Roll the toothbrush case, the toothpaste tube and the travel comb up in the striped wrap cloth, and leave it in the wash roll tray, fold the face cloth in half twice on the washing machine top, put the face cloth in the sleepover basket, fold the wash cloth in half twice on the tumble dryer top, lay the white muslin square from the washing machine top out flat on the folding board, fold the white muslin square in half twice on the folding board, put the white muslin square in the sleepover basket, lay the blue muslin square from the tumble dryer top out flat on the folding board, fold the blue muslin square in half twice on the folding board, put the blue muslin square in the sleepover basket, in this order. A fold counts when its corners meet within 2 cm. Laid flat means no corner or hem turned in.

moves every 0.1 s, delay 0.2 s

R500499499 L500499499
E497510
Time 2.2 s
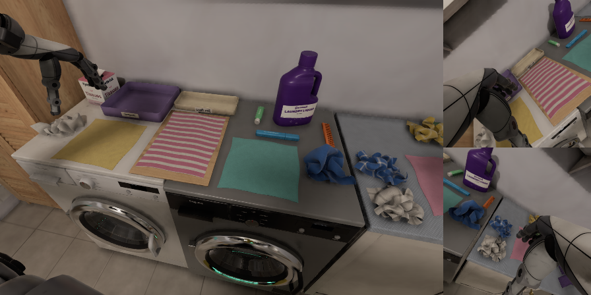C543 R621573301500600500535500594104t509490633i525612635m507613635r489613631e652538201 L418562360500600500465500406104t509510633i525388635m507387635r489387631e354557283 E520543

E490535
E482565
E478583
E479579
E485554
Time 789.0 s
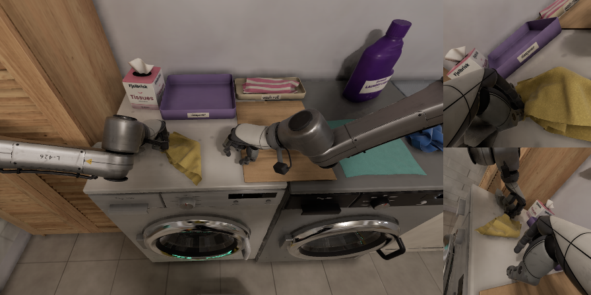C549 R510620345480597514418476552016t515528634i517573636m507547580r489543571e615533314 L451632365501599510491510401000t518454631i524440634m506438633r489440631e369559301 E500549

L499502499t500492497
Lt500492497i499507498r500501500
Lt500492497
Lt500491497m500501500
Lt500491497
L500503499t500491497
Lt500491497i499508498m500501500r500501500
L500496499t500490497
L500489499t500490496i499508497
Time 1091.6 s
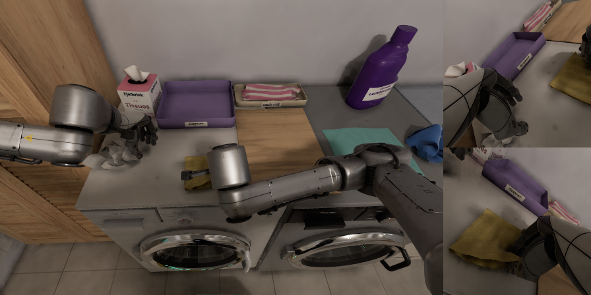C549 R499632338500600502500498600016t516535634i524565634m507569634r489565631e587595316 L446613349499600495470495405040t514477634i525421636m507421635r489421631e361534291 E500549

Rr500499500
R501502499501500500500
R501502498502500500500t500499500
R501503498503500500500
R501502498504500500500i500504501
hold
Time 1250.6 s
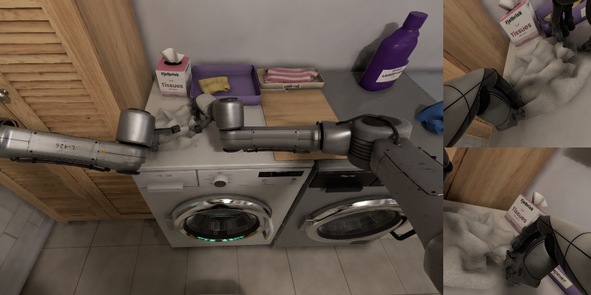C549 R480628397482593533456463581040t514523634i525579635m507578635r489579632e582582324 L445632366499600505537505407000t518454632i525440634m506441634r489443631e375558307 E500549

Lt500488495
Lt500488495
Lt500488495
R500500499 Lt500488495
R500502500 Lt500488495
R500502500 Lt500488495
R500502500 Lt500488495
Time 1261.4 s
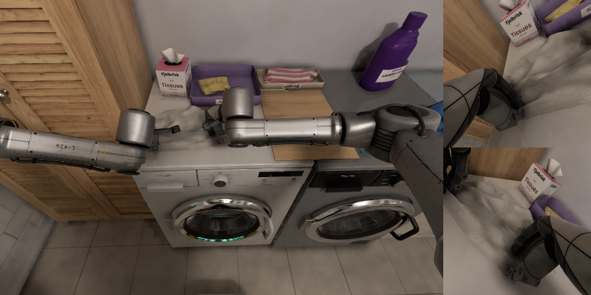C549 R495632378500600501457499590030t515527634i525572635m507573635r489568631e590575324 L444632367499600505537505407000t518454632i525440634m506441634r489443631e375558307 E500549

Rt500502500i500499500m500499500r500498500 Lt500488495
R501504498t500506499i500495499m500497499r500495500 Lt500488495
R501504498501500500500t501513497i499491499m500496499r500495500 Lt500488495
R501503498t501516496i499491498m500495499 Lt500488495
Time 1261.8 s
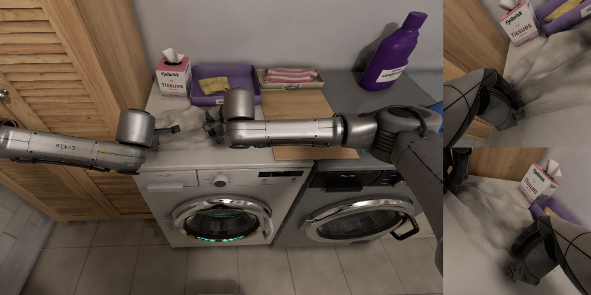C549 R495632378499600502457498590029t515529634i525574635m507574635r489574631e591576324 L444632367499600505537505407000t518454632i525440634m506441634r489443631e375558307 E500549

Rt501513496i499493498m500496499r500498500 Lt500488495
Rt499504499i500497499m500497500r500497500 Lt500488495
R501501498t498497502i500501501m500499501r500497500 Lt500488495
Rt498493503i501503502m500501502 Lt500488495
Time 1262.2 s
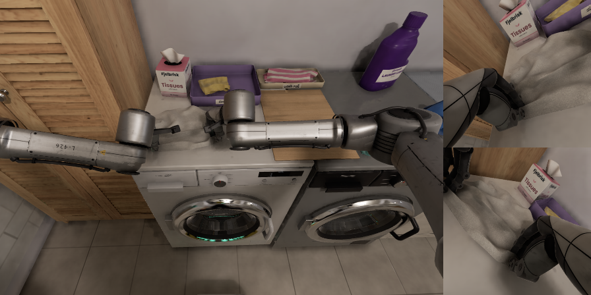C549 R495632378499600503457497590006t518544630i524564633m507568633r489569631e591576323 L445632366499600505537505407000t518454632i525440634m506441634r489443631e375558307 E500549

Rt498494502m500501501r500498500 Lt500488495
Rt499495502m500500501r500497500 Lt500488495
Rt499495502 Lt500488495
Ri500502501 Lt500488495
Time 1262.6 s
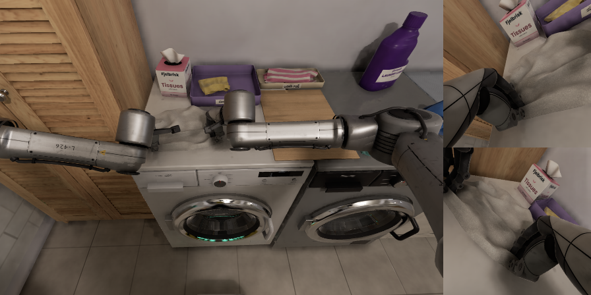C549 R495632377499600503457497590010t517540632i524564634m506567634r489565631e591576323 L444632367499600505537505407000t518454632i525440634m506441634r489443631e375558307 E500549

Rr500499500 Lt500488495
Lt500488495
R501503499501500501500t499495501i500502500m500501500r500502500 Lt500488495
R501503498i500502501r500504500 Lt500488495
R501503498502500501500t499495502m500501501r500505500 Lt500488495
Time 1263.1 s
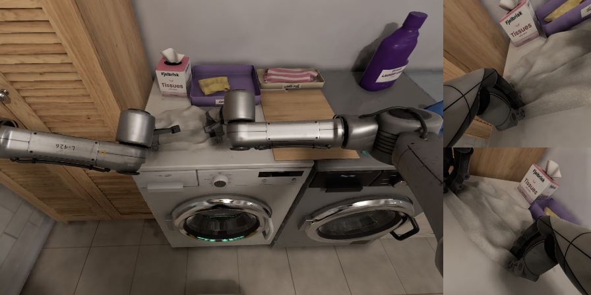C549 R495632377499600503457497590011t517539633i524566635m506567635r489563631e591576323 L444632367499600505537505407000t518454632i525440634m506441634r489443631e375558307 E500549

R501503498t499497502i500499501m500498501r500502500 Lt500488495
R502503498502500501500t499501500i500498499m500499500r500497500 Lt500488495
R501504498t500508498i500493498m500496499r500494500 Lt500488495
Rt500508498i500493498m500496499 Lt500488495
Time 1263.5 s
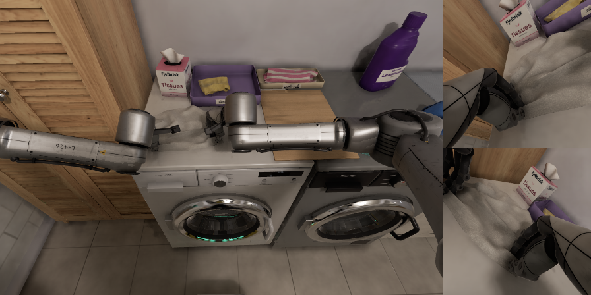C549 R495632377498600505457494590012t517539633i524567636m507567636r489567631e592577323 L444632367499600505537505407000t518454632i525440634m506441634r489443631e375558307 E500549

Rt500505499i500496499m500497499 Lt500488495
Rt499499500i500499500r500498500 Lt500488495
Rt499497501i500501500 Lt500488495
Rt499500500i500499500 Lt500488495
Rt500507498i499495498m500497499 Lt500488495
Rt500511496i499492498m500496499 Lt500488495
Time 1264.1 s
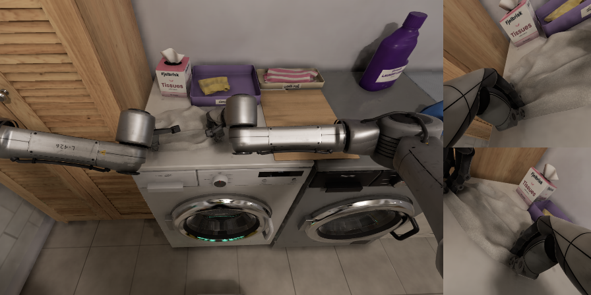C549 R495632377497600507457493590002t518545632i525561634m507564634r489560632e593578322 L444632367499600505537505407000t518454632i525440634m506441634r489443631e375558307 E500549

R501503499t500511496 Lt500488495
Rt500511496m500497499r500499500 Lt500488495
Rt500511496i499492497 Lt500488495
Rt500512496m500498500r500498500 Lt500488495
Rt500512496 Lt500488495
Rt500512495 Lt500488495
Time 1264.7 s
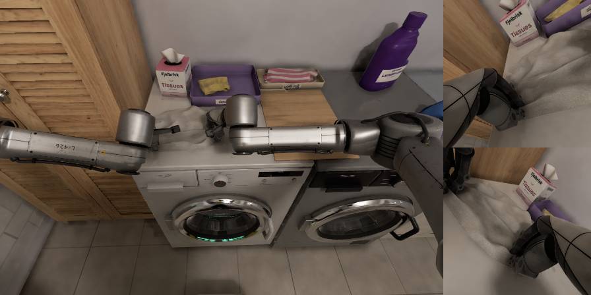C549 R495632377497600507457493590000t518547632i525560634m507560634r489558632e593579322 L444632367499600505537505407000t518454632i525440634m506441634r489443631e375558307 E500549

Rt500512495i498491497m500497499r500499500 Lt500488495
Rt500512495 Lt500488495
R501499500500501500500t500512495 L501498500t500488495
R502489500499502499500t501512495i498490497 L502487502499501500500t500488495
R503477500499503499500t501512495r500499500 L503476505499503500500t500488495
R503470499499503500500t501513495 L503470505499503500500t500488495
R503470499498503499500t501513495m499497499 L504470504499503500500t500488495e502480504
